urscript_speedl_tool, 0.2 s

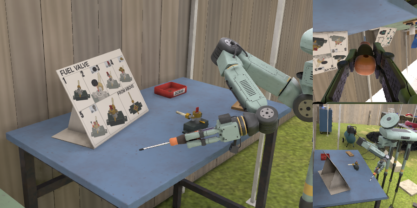R 130 530 1111, -96 28 -3, 0 -11 -99, 31. Base. Camera 631, 1 35 94, 100 -3 0

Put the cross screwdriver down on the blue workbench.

speedl(in_tool([0.145, 0.077, 0.084, -0.04, -0.46, -0.41]), a=5)
rq_move(255)
set_base([0.000, 0.000, 0.00])
